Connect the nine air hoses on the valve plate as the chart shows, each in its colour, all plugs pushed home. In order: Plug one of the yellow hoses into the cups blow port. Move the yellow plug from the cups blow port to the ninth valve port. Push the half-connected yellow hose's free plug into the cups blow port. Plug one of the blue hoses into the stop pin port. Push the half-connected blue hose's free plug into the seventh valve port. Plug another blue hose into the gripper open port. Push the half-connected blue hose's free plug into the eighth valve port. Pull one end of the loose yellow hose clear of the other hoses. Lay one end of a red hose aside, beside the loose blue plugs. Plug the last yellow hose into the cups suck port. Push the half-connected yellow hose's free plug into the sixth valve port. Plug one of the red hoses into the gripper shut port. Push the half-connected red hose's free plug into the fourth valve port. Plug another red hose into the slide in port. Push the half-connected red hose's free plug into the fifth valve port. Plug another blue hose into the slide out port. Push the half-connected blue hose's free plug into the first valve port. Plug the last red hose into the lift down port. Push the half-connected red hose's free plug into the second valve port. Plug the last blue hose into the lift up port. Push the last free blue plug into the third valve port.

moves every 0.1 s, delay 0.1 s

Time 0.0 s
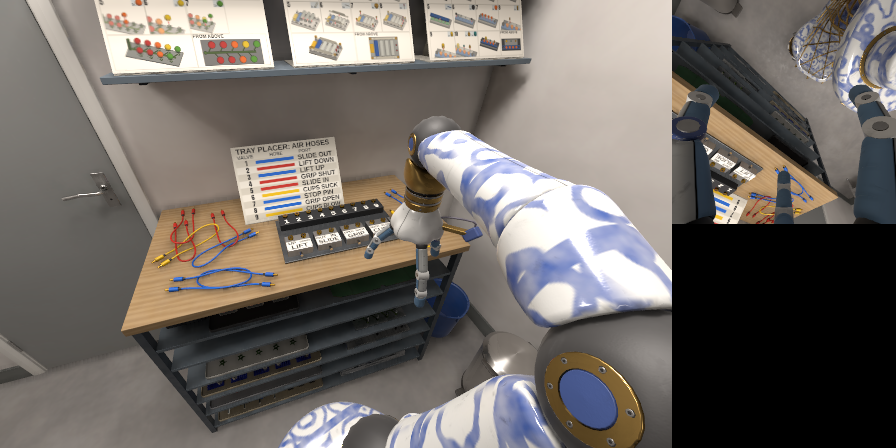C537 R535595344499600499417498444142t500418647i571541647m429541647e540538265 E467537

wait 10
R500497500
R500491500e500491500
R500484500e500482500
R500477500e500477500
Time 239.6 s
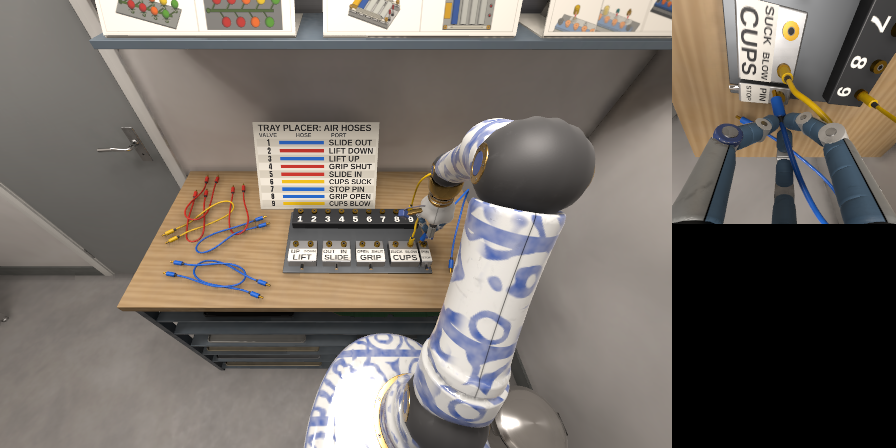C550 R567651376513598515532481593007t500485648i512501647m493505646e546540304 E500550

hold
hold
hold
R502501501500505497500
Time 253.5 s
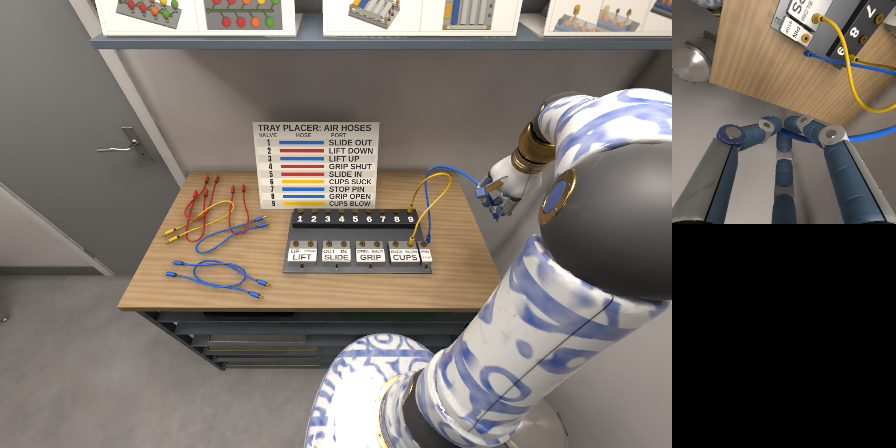C550 R590611363509597524502476597005t500489647i509504647m492505648e547531279 E500550

R500500500
hold
hold
hold
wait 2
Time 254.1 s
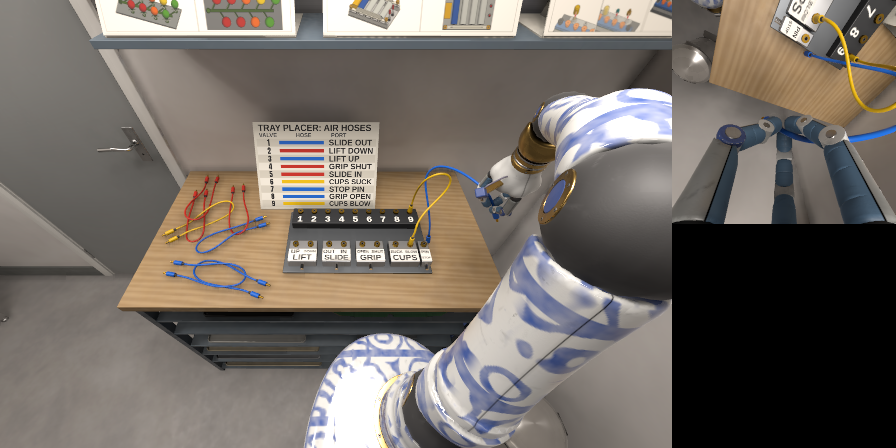C550 R590611363509597524503476597005t500489647i509504647m492505648e547531279 E500550

R505495507496508503500
R509490514493516507500
R512489518492520508500
R511488517493521507500
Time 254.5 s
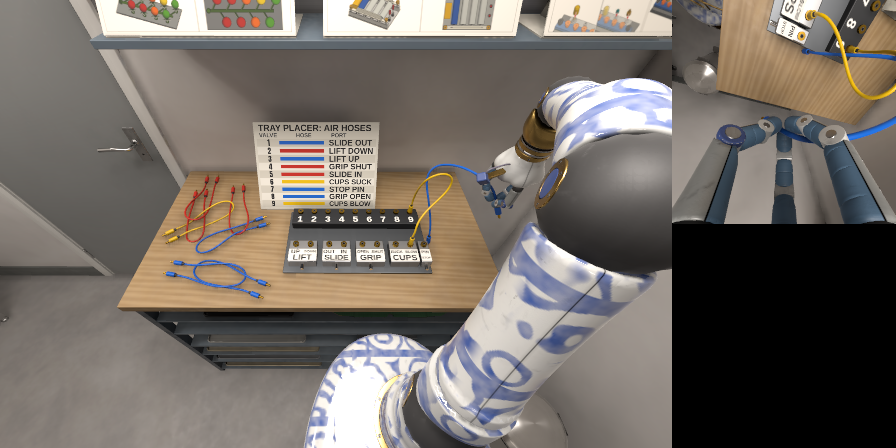C550 R593608367505599515522484596005t500489647i509504647m492505648e552534288 E500550

R509489514494521505500
R506491513494521504500
R504494511496522504500
R503496510497523504500
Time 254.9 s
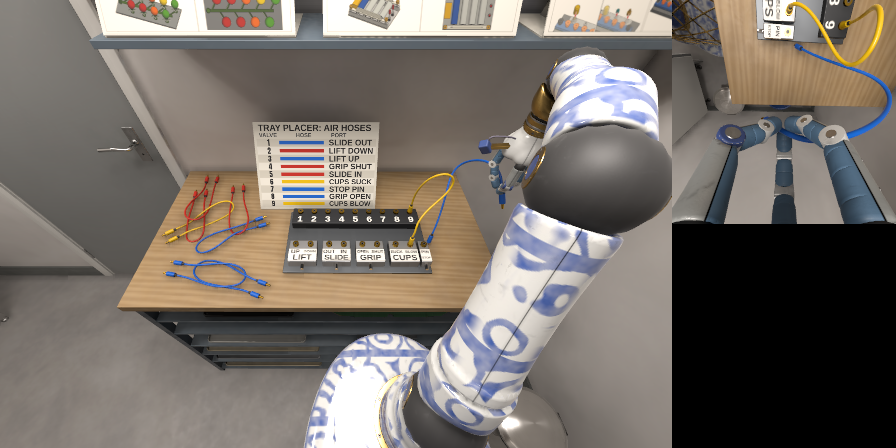C550 R596604373501600506552495585005t500489647i509504647m492505648e556540299 E500550

R502497508498523503500
R501498509498522502500
R499499509499522502500
R499499508499522502500
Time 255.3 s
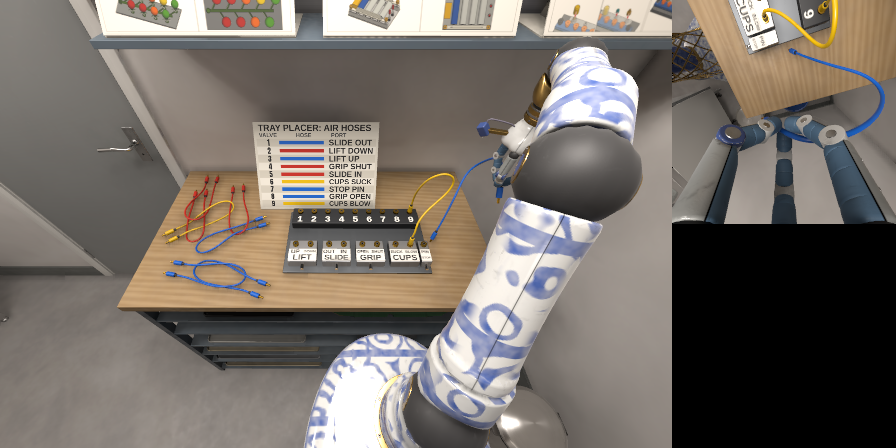C550 R597603377498600502577500564005t500489647i509504647m492505648e558543305 E500550

R499499507499523502500
R498499507499523502500
R497500507500522502500
R497499506500522501500
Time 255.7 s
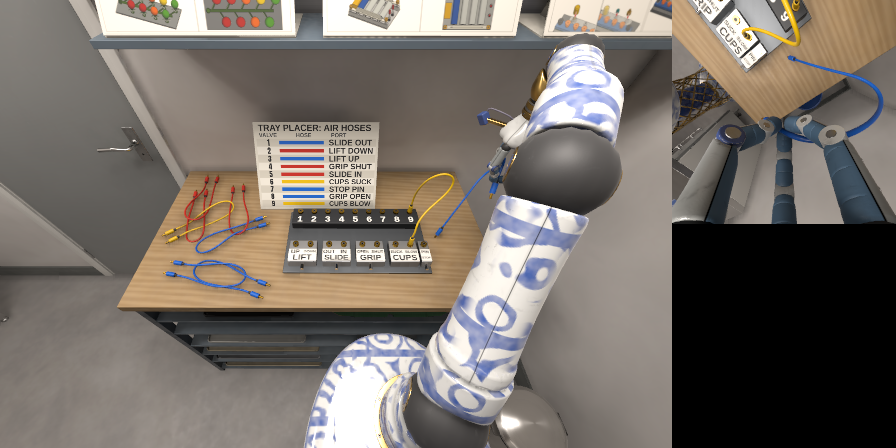C550 R597603380496600502594503535005t500489647i509504647m492505648e558546308 E500550

R498500505500523501500
R497501506500523501500
R497501506500522501500
R497501506500522501500t500502500m501498499
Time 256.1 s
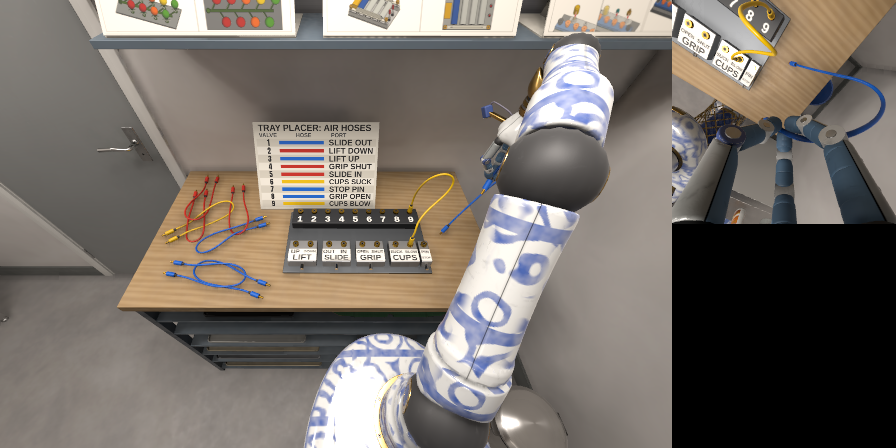C550 R597603383496600503600504502005t500489647i509504647m492505648e557547310 E500550

R497501505500523501500t500503499m502497498
R497501505500523501500t500505498
R497501505501522501500t500506498m503494497
R496502505501522501500t500506497m504492496
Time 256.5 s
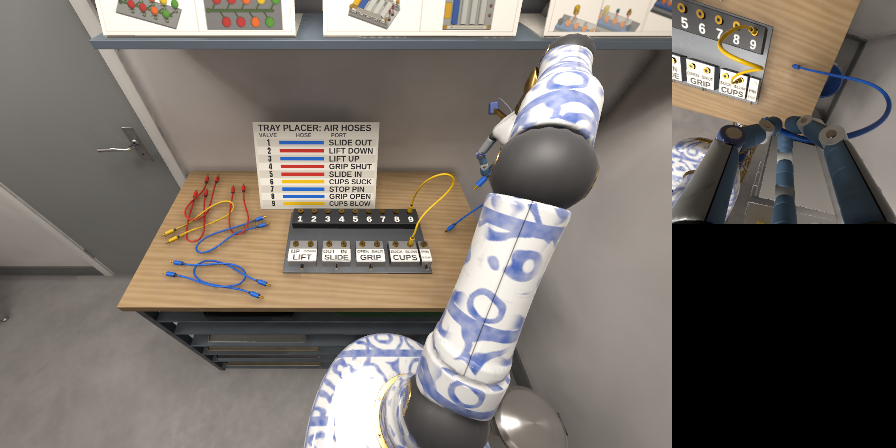C550 R596604385495600505595506469005t500489647i509504647m492507648e556547311 E500550

R496502505501523501500t500507496m505490495
R497503505501523501500
R497503505501522501500
R496504504501522501500
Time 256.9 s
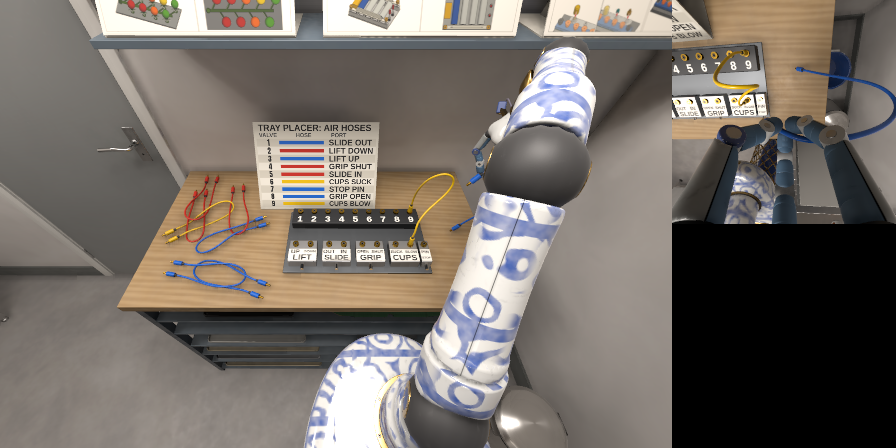C550 R595606386495600507579508440005t500490647i509504647m492506647e554547312 E500550

R495504504502523501500
R496503504502522501500
R496504503502522502500
R496504503502522502500
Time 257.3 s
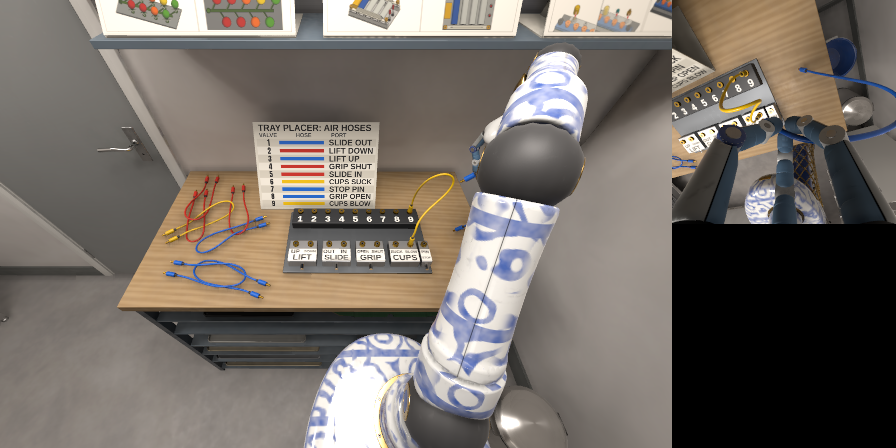C550 R593607387496599511555511417005t500489647i509504647m492506647e551546311 E500550

R496504504502523502500
R497504504502522502500
R497503504502517501500
R498502503501512501500
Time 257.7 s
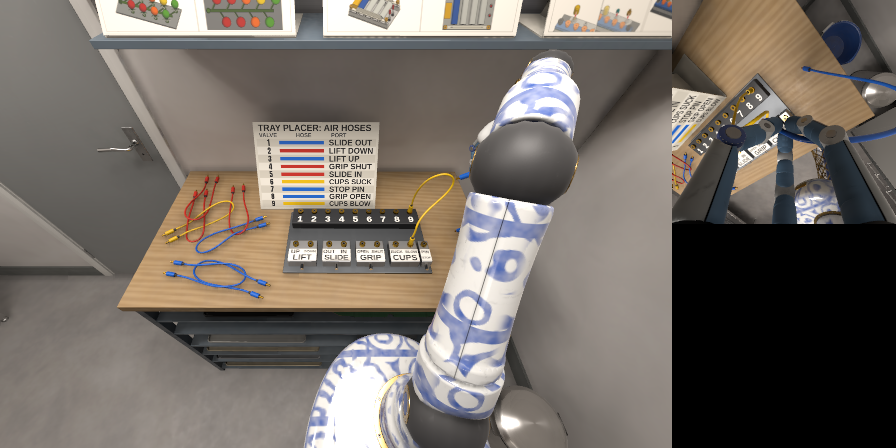C550 R592609389497599515528515405004t500490647i509504647m492506647e549545310 E500550

R499501501500507501500
hold
hold
hold
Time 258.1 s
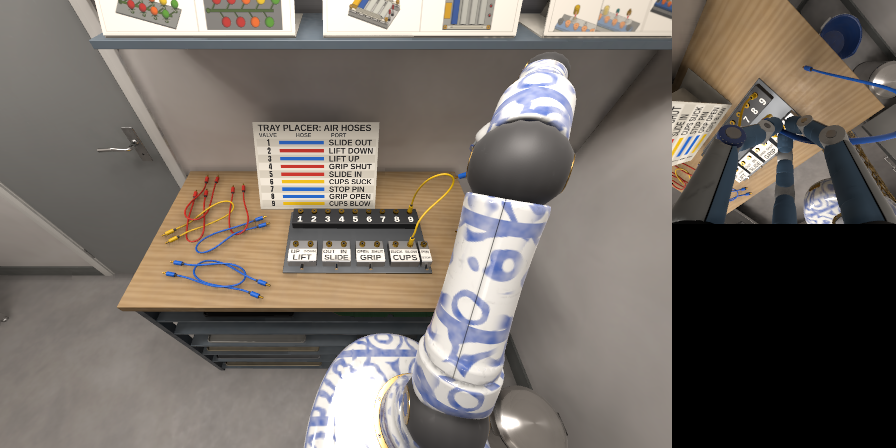C550 R591610389497599515521515404004t500490647i509504647m492506647e548545310 E500550

R506506486501502500500
R513514472503505500500
R513524467503506500500
R509533473503504500500
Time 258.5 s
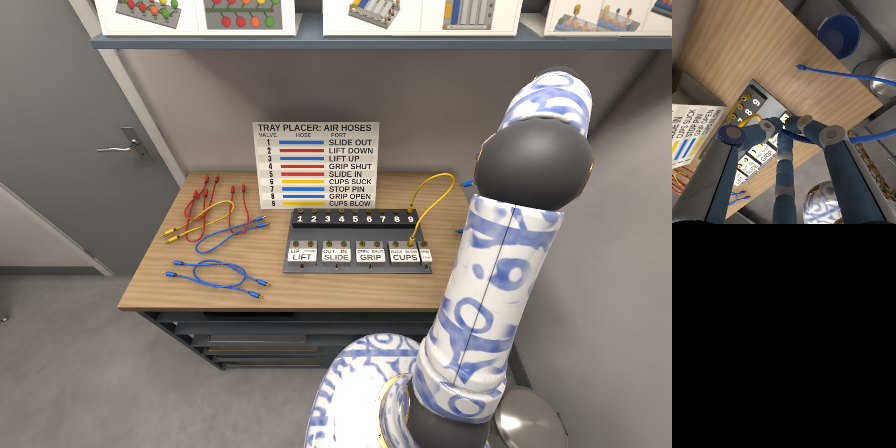C550 R595615380498598519516519403004t500490647i509504647m492506647e548540304 E500550

R504540483502503500500
R501543490502502500500
R497544494502502500500
R494544496
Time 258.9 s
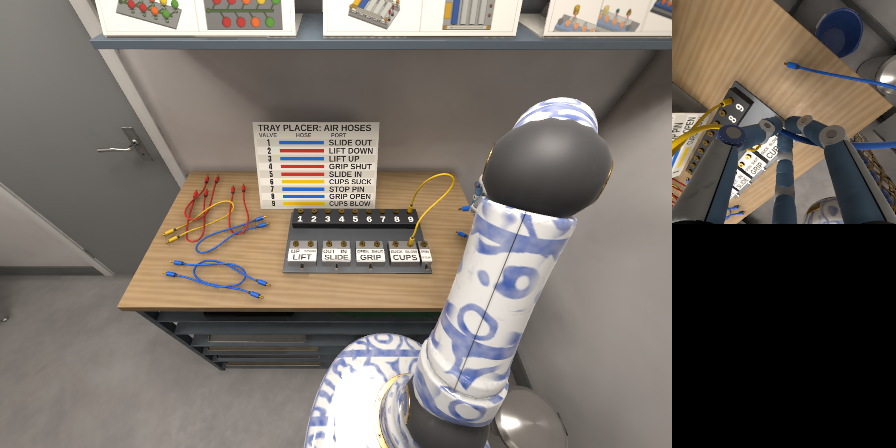C550 R596633375498598522512522403004t500490647i509504647m492506647e549540303 E500550

R493545496501501500500
R495544497
R496543500500501500500t500501500m501496499e510512516
R496543502499501500500m502494498
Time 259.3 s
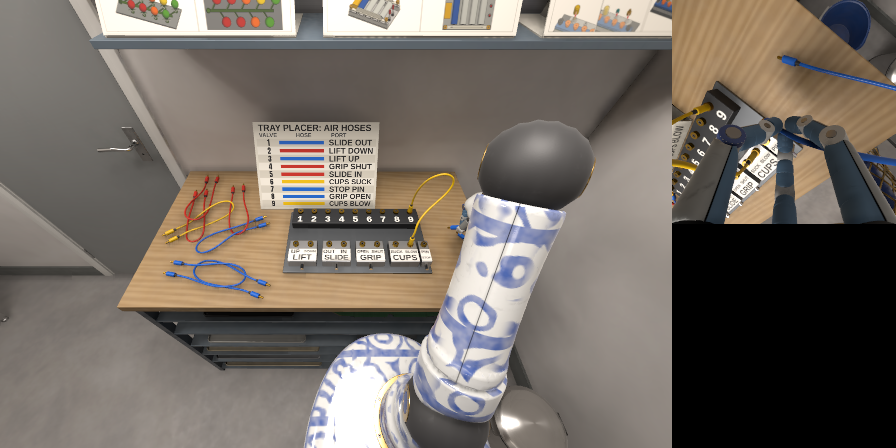C550 R594652374498597522511523403005t500489647i509504647m492506647e551544309 E500550

R497544504498500499500t500502500m503492498
R497543504498500499500t500504500m504490497
R498535504498500500500t500505499m504490496
R499524502t500507498m505489495
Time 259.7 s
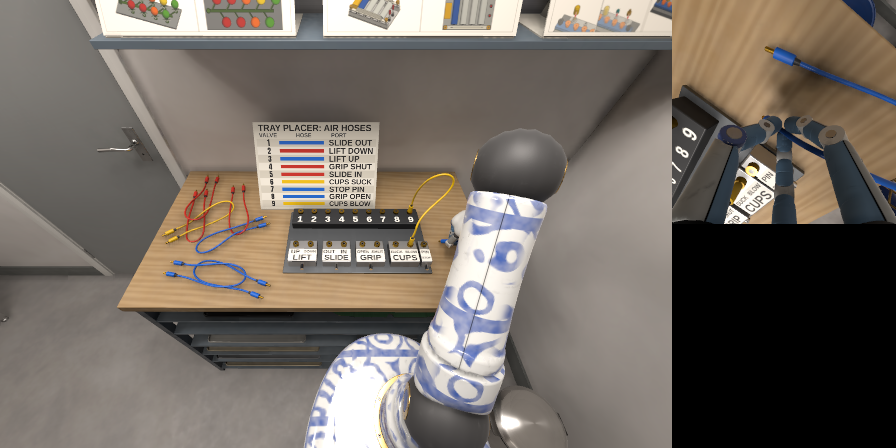C550 R592670375498598519511519402005t500489648i509504647m492506648e555553318 E500550

R500512501
hold
Rt500502497i497499499m502497498
R499500499t500501497m501496498
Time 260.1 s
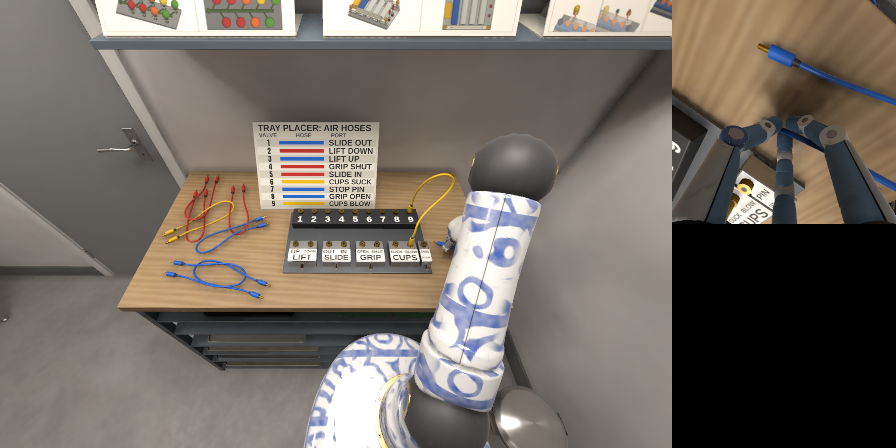C550 R592673376498598519511519403006t500489648i510505648m492506648e556554320 E500550

Rt500500498
R500500500t500503497m502494497
Rt500506497m504494497
Rt500509497m505493496
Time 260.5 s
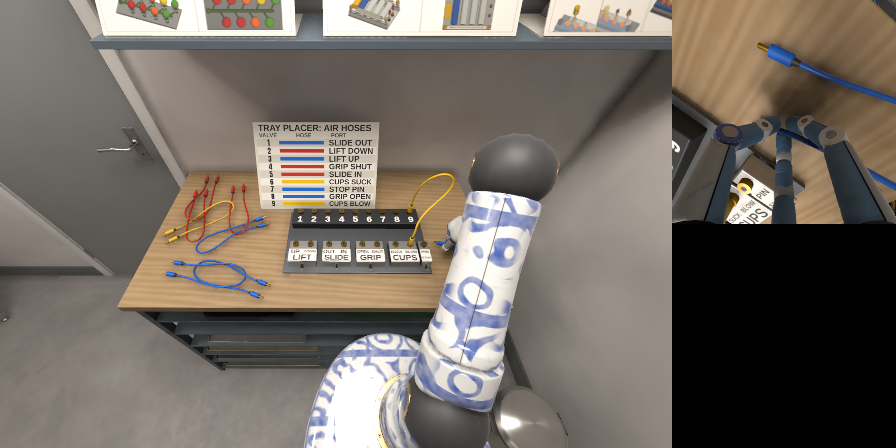C550 R592673376498598519511519403006t500487646i509505648m491505647e556554320 E500550

Rt500497501i505503499m495503499
Rt500489500i511506498m489507498
Rt500480500i518510498m482510498
Rt500482500m483510499
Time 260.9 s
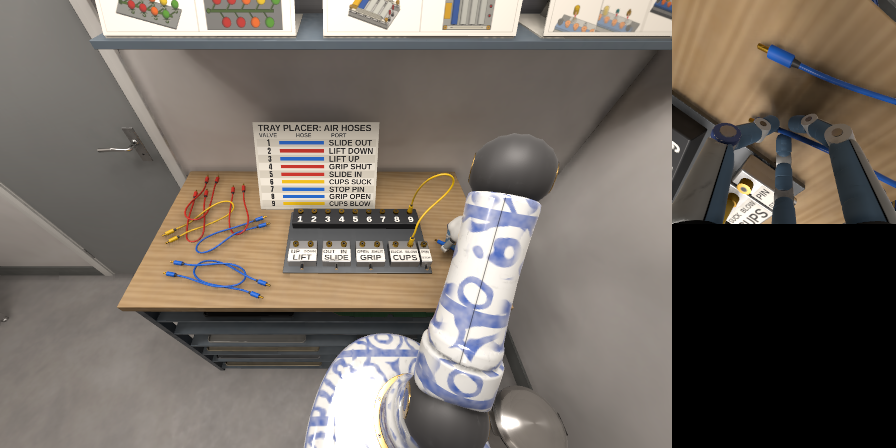C550 R592673376498598519511519403025t500479646i517510646m482510646e556554320 E500550

Rt500490500i509505501m491506501
Rt500498500m497502501
hold
Rm501499500
hold
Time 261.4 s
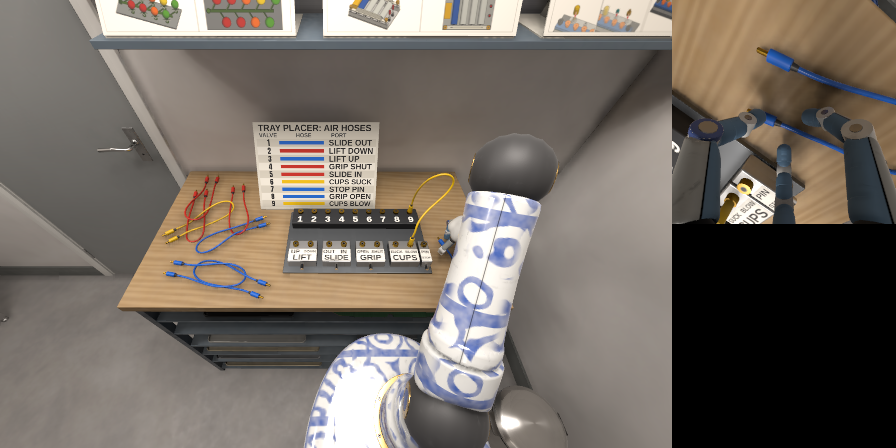C550 R592673376499598519511519402045t500470647i526515647m474515646e556554320 E500550

hold
R500484501493494499500t500505500i495497500m504498500
R502468503486488497500
R509464511487488497500t500505500m504498500
R515471518491492498500t500504500i497498500m504498500
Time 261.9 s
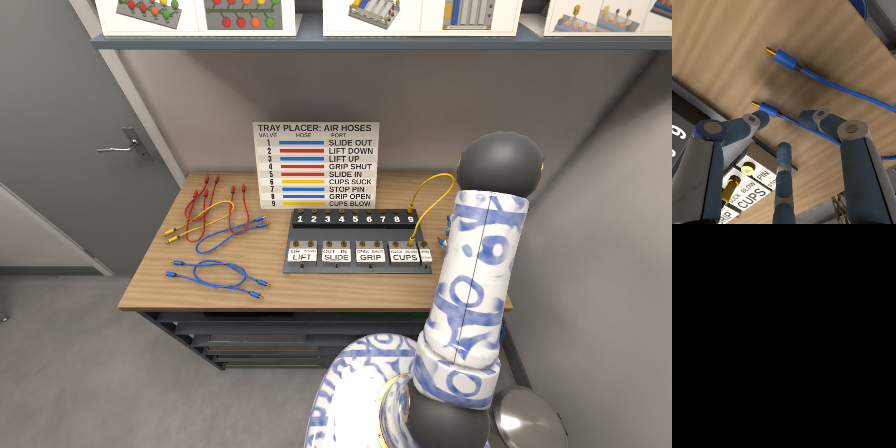C550 R594663378500600506524506403036t500474647i522513647m477514646e551555322 E500550

R513484514t500504499i494497498m505497498
R505494506498499500500t500514494i482490491m517490492
Rt500503499i496498499m503498499
Rt500509497i490494495m510494496
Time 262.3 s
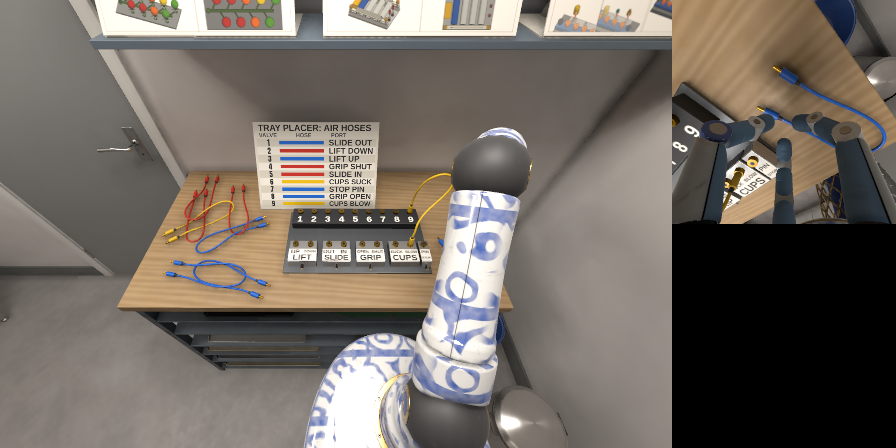C550 R597659381500600502527502404012t500484643i511506642m488507642e552558324 E500550

R501501500t500493504i509505505m492504505
R506509501
R511516502
R509513502
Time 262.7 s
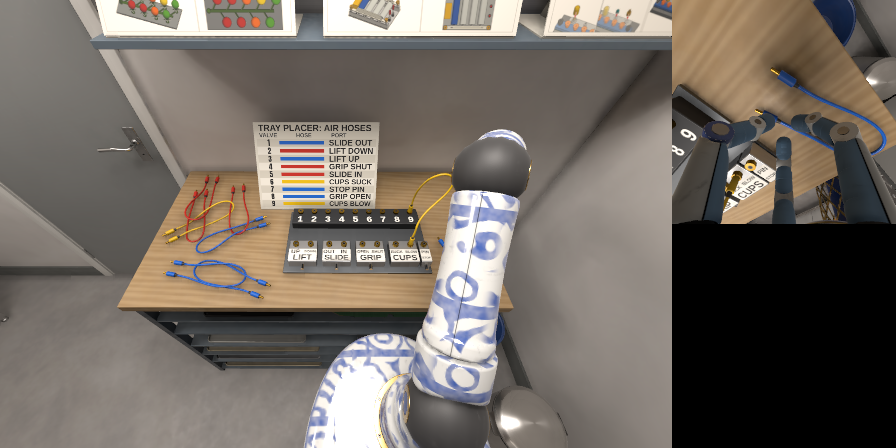C550 R599663381500600501527501404026t500478647i518510646m481510647e554560326 E500550

R503505501i502501500
Rm499501500
R500500500
Rt500489500i496497500m505498500
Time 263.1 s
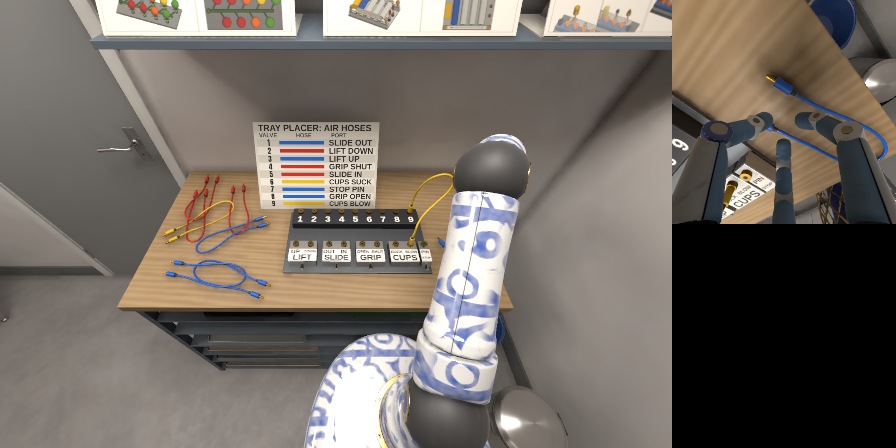C550 R600664382500600502527502404029t500478647i520511646m480511647e554561326 E500550

Rt500479500
Rt500479500i496498500
Rt500483499
hold
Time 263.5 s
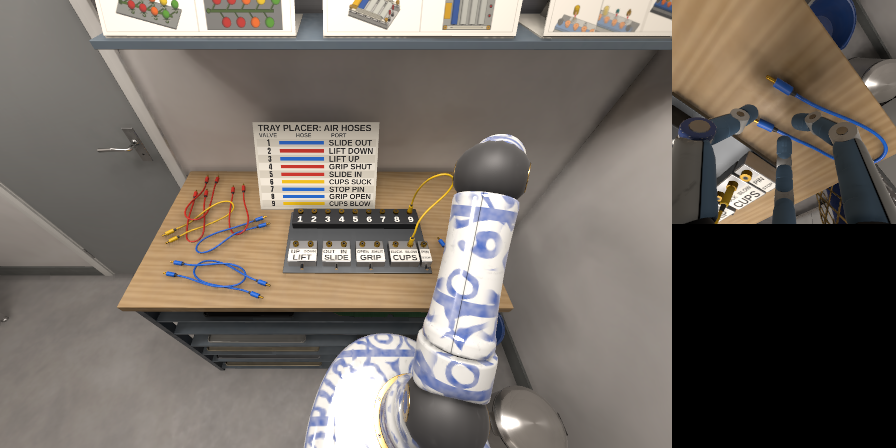C550 R600664382500600502527502404037t500456647i516509647m485509647e554561326 E500550

hold
hold
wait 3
R510506499500502500500
R519513499500504500500
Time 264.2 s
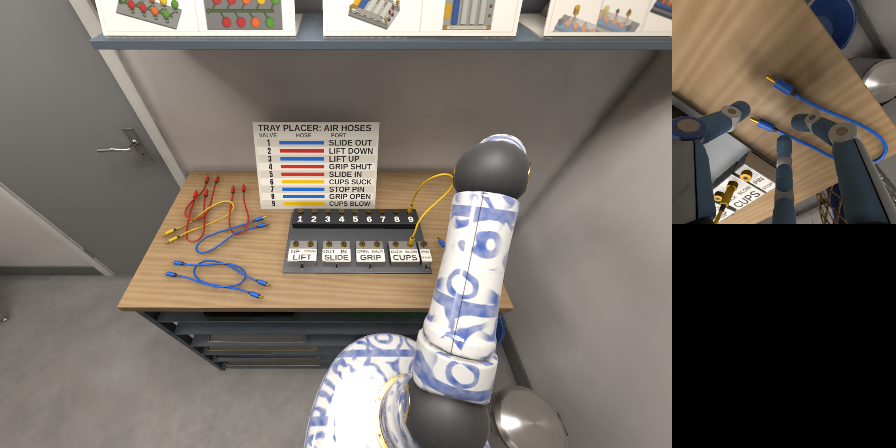C550 R601664382500600502526502404040t500451646i515509647m485509647e555562327 E500550

R519520500500504500500
R511522500
R505514500
R501505500
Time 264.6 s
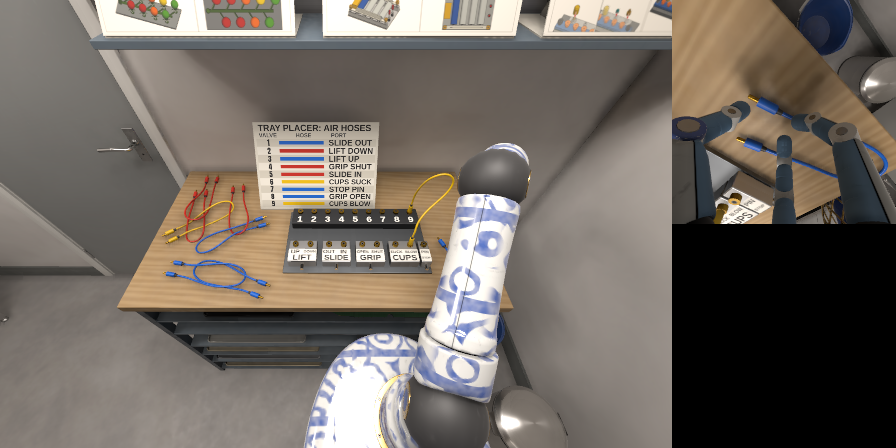C550 R607672381500600501522501403040t500451646i515509647m485509647e559567329 E500550

hold
hold
R500500500
R501506501501499500500
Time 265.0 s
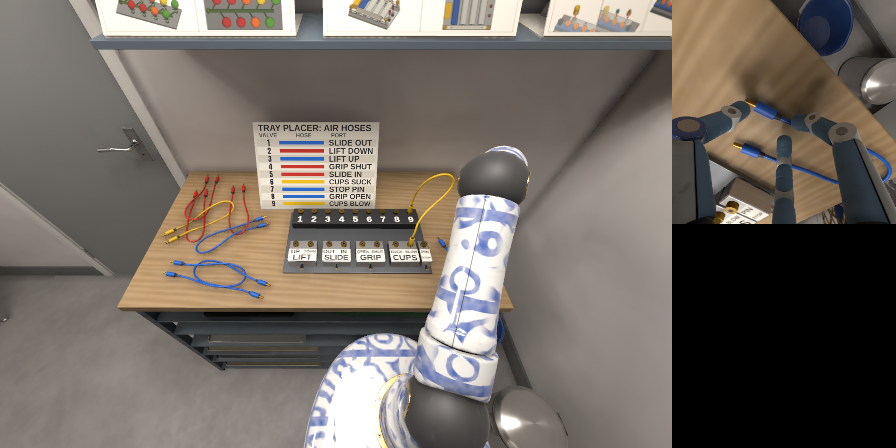C550 R607673382500600502522502403040t500451646i515509647m485509647e559567330 E500550

R502511502501498500500
R502511501
R500507500
hold
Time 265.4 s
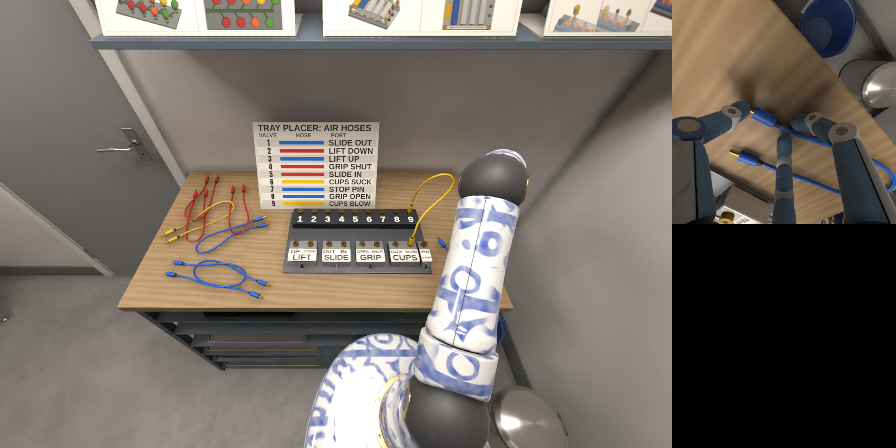C550 R608677382500600502524502403040t500451646i515509647m485509647e560569330 E500550

R500502500t500501501
Rt500502501
R500500500
Rt500502501
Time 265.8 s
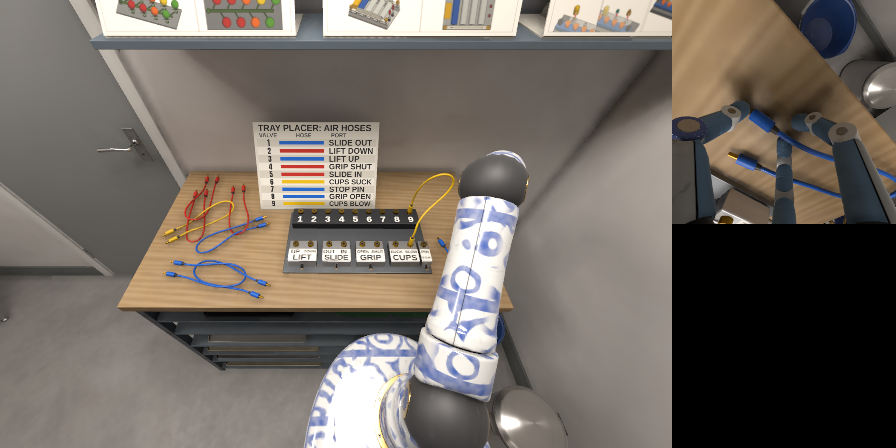C550 R608677382500600503524503403040t500451647i515509647m485509647e561569331 E500550

Rt500502500
hold
Rt500501499
Rt500500498i497498500m503498500
Rt500499498
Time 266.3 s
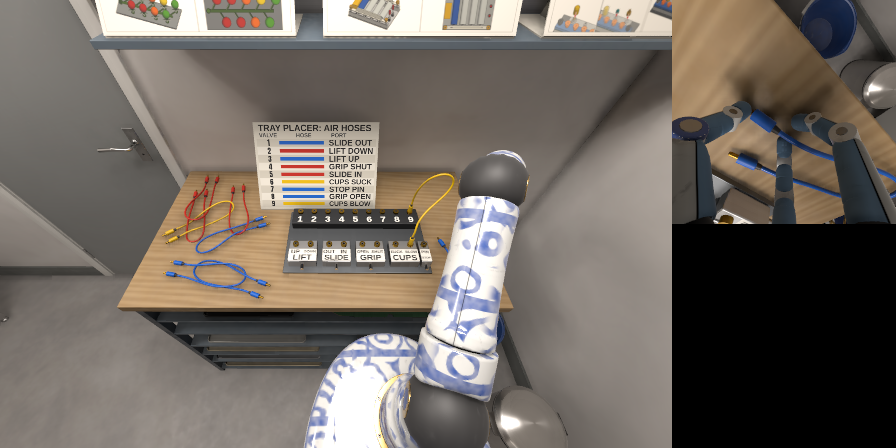C550 R607677382500600503524503403039t500452646i515509647m485509647e561569331 E500550

Rt500498499
Ri497498500m503498500
Rt500498502i497498500m503498500
Rt500501502i497498500m503498500
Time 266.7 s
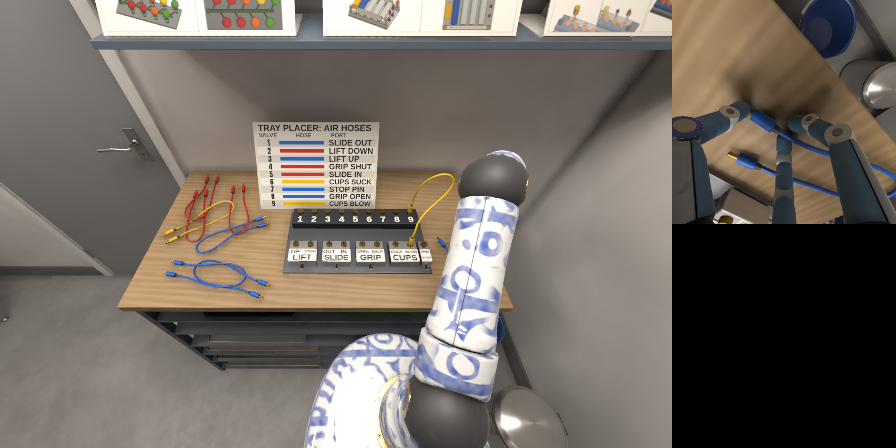C550 R607677382500600503524503403034t500450646i512506647m489507647e561570331 E500550

Rt500503502i497498500m503498499
Rt500504502i497498500m503498499
Ri497499500
Rt500502500i498499500
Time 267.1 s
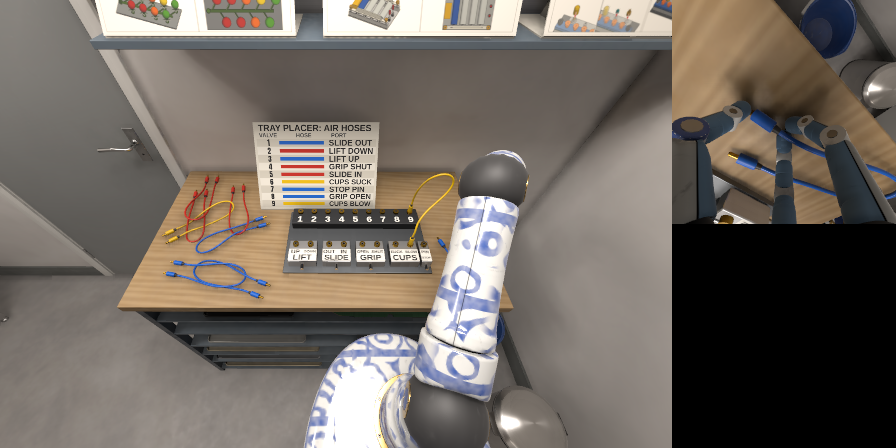C550 R607677382500600503524503403029t500452648i508505647m492505647e561569331 E500550

Rt500501499m501499500
Rt500498498
Rt500497498
R500500500501499500500t500497497
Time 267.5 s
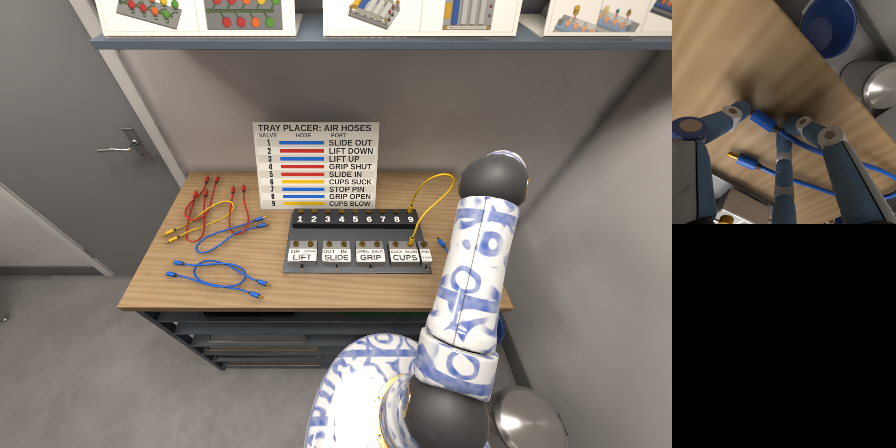C550 R607677382500600503524503403029t500451646i508504647m492505647e561570331 E500550

R500499500506495501500
R500498498512491504500t500500499
R501497497516490506500t500502502m501499500
R501497496519492506500
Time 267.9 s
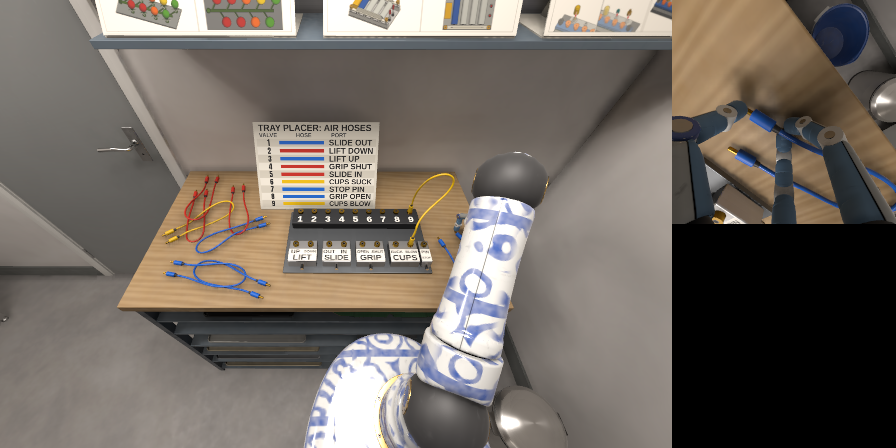C550 R607677382494598517533518407029t500449645i508504647m492504647e567565325 E500550

R501497496520495507500
R502498496520498508500
R502499496521500508500
R502501497521500508500
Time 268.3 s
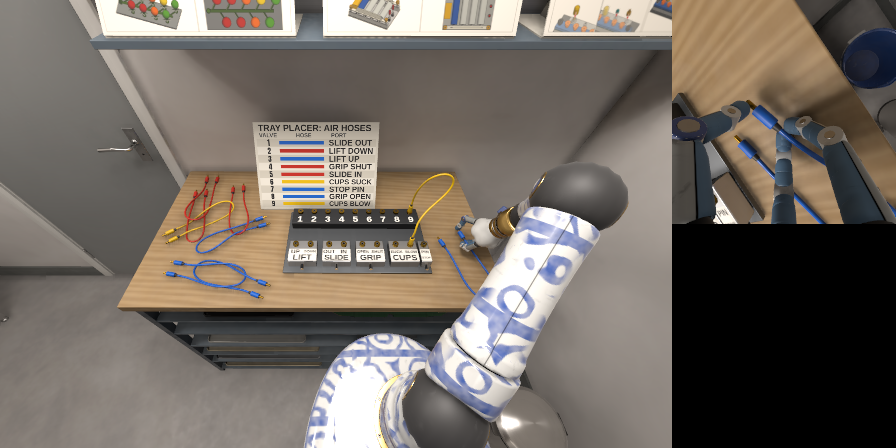C550 R607676381484589543534546418028t500451647i508504647m492504647e583561311 E500550

R502500497521500508500
R502501497521500509500
R502501496521500509500
R502500496520500508500
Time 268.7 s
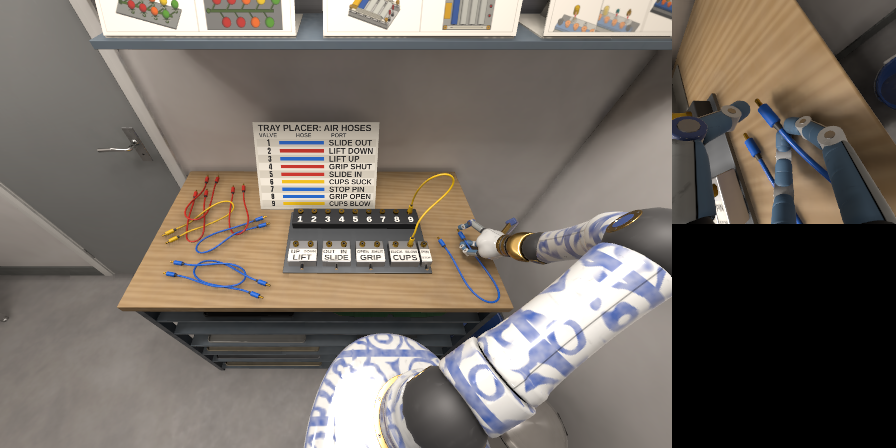C550 R608677381475571566527571435028t500451647i508504647m493504647e601569294 E500550

R502499498514500505500
R501499499507500503500
hold
hold
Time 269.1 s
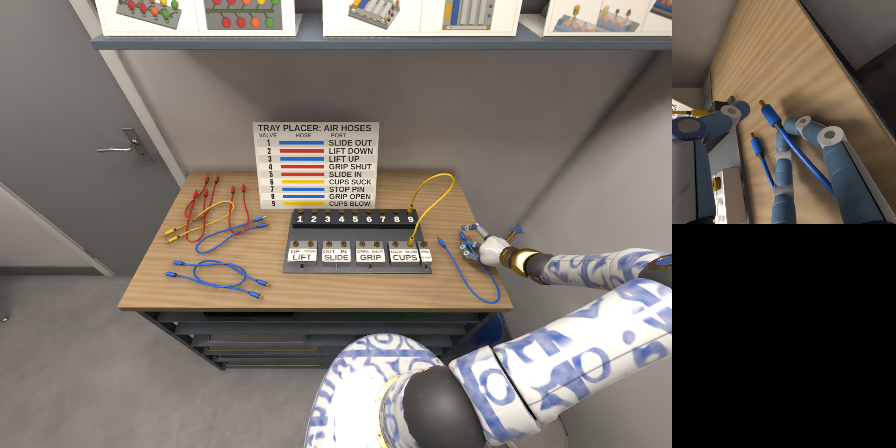C550 R608677380472560575524580444028t500451647i508504647m493504647e608574287 E500550

R500500500t500508500
Rt500507502
Rt500504503
Rt500504503
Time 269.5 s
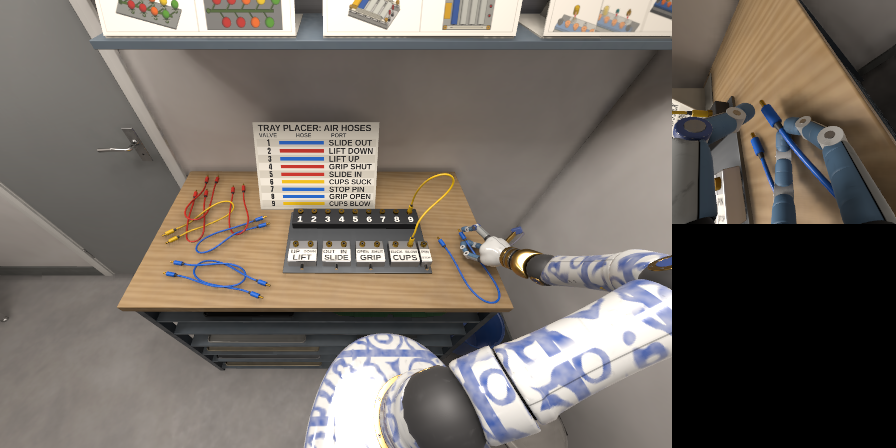C550 R608677380472560575524580445024t500457648i508504647m493504647e608574287 E500550

Rt500505502
Rt500507501
Rt500509501
Rt500509500
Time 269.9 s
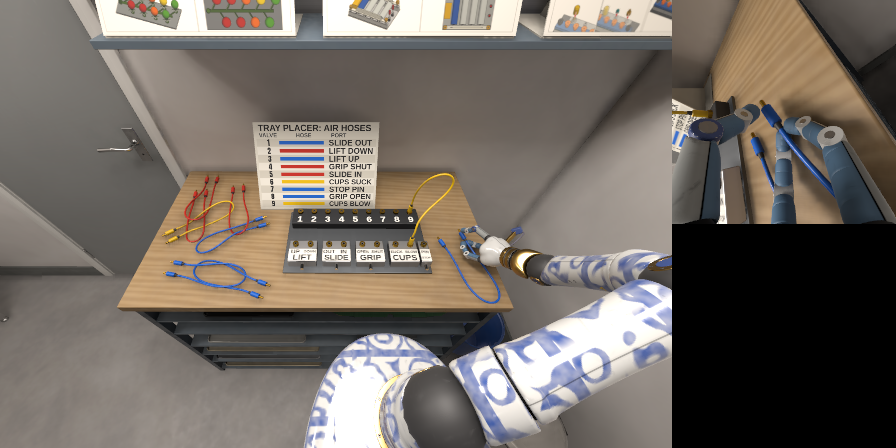C550 R608677380472560575524580445019t500464650i508504647m493504647e608574287 E500550

Rt500510500
Rt500511499
Rt500511499
Rt500511498
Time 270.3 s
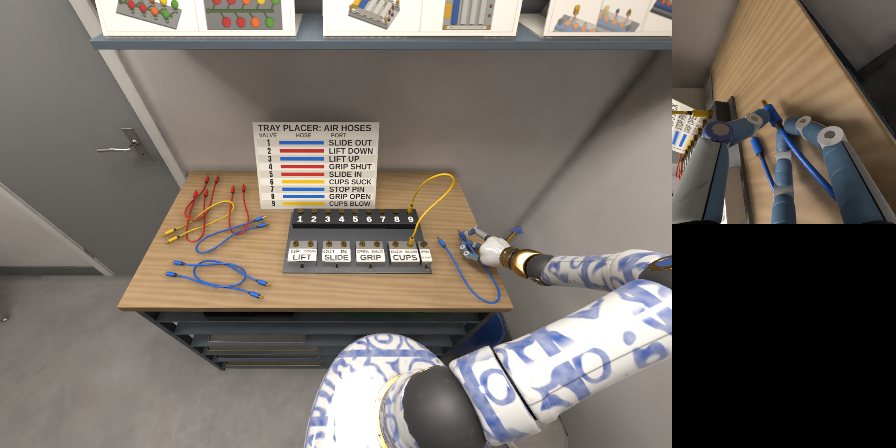C550 R608677380472560575524580445011t500476650i508504647m493504647e608574287 E500550

Rt500512497i498499499m501500499
Rt500513496
Rt500514495i496498498m502500498
Rt500514494i496496497m502499498
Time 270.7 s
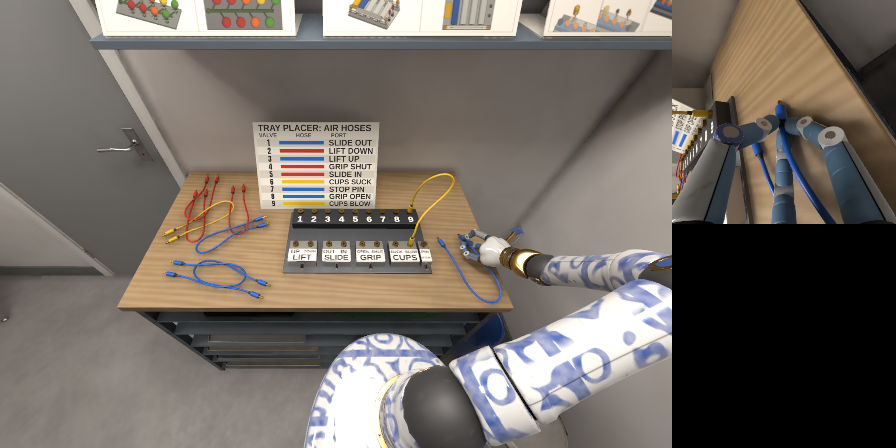C550 R608677380472560575524580445005t500488647i508506647m492505647e608574287 E500550

Rt500514493i495494496
Ri495492496m503496498
hold
hold
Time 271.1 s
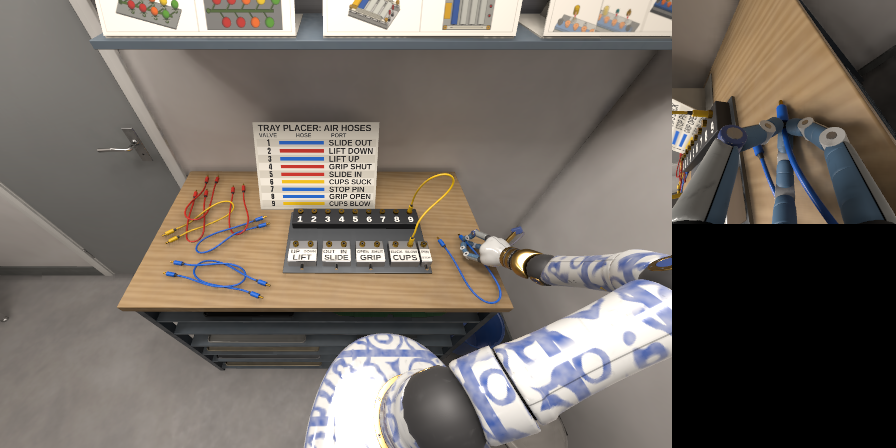C550 R608677380472560575524580445004t500490647i507507647m492506647e608574287 E500550

R499491503492500497500t500500499i499494499m501496500
R498481505484500494500i499492499m502494500
R497477507481500492500i498490498m501493500
R498477506481500492500t500504499i496489497m503493499
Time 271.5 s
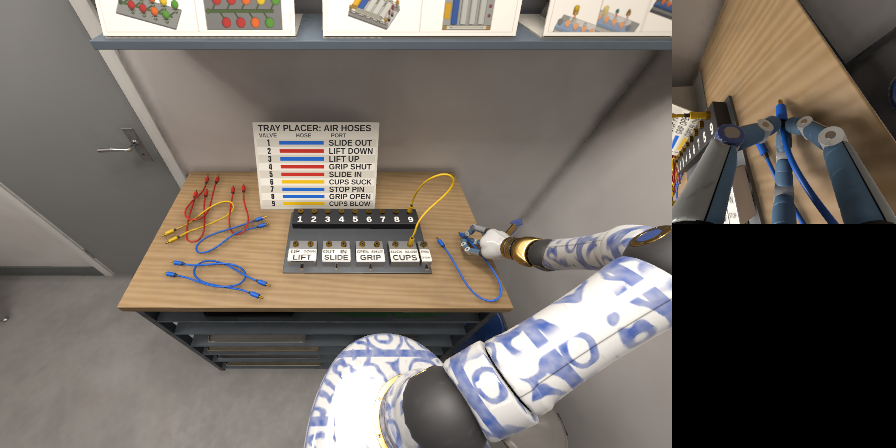C550 R608671382476574563529568432005t500486648i509504648m492503648e596563296 E500550

R499478506480500492500t500508497i495491495m503495497
R498478506480500492500t500511497i495494496m503498498
R497478507480500492500
R498479506481501492500
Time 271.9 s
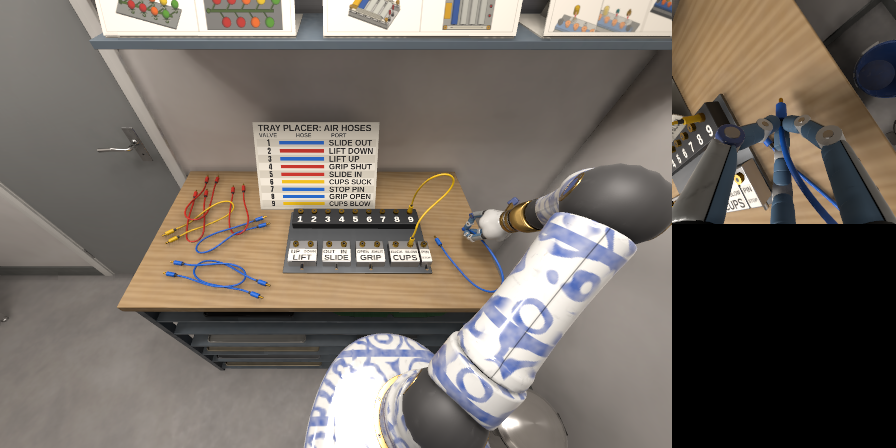C550 R607662383484590541535544417004t500488648i509503648m492503648e576555309 E500550

R499486504488501494500
R500494502
hold
R500500500499500500500
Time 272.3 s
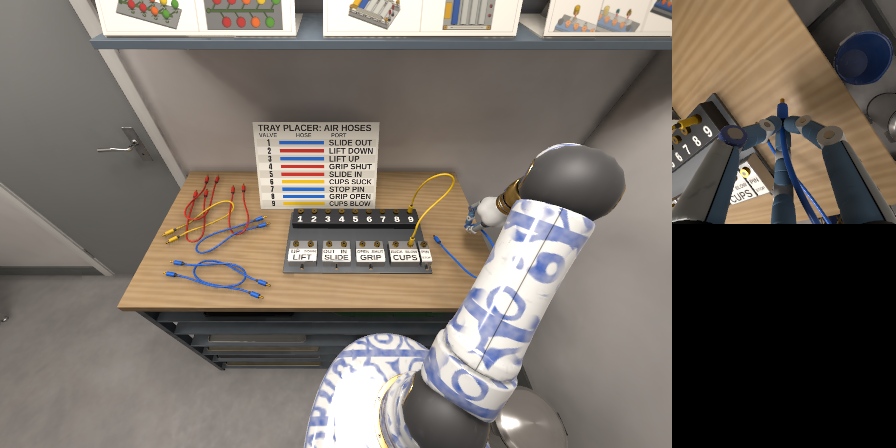C550 R607659384489594531536533413004t500488648i509504648m492504648e570554313 E500550

hold
hold
hold
hold
